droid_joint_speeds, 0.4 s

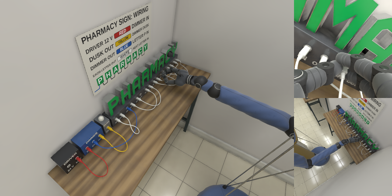R joints -6 9 1 105 4 -26 67, 822 -354 903, 96 -11 -28, 5 -86 51, 0, tips 0 -11 174, 15 -2 174, -15 12 178. Torso joints 880. Base. Camera 427 470 1608, 38 -58 -72, -83 -56 1

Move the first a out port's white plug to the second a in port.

[0.01, 0.04, 0.01, -0.11, 0.03, 0.09, -0.08, 1.00, 0.000, 0.000, 0.000, 0.000, 0.000, 0.000, 0.000, 0.000, 0.000, 0.000, 0.000, 0.000, 0.000]
